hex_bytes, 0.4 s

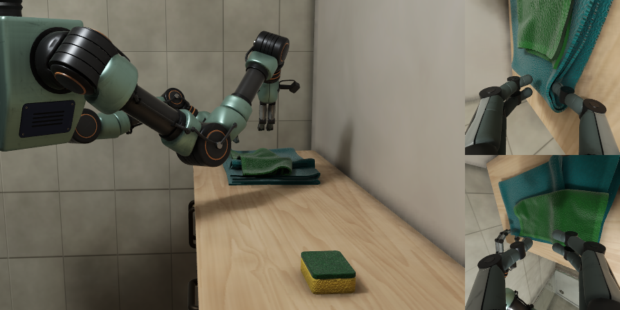R 86 183 1489, -4 83 56, 5 56 -82, 30, tips 0 -24 145, 12 23 147, -12 23 146. L -10 294 1735, 78 61 17, -59 80 -13, 31, tips 0 24 146, 12 -24 147, -12 -24 147. Camera 348, 0 19 98, 100 0 0

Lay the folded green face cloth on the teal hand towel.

800800800800800800C238008008008008008008008008007827F77D080C8027FDC26800800800800800800800800800
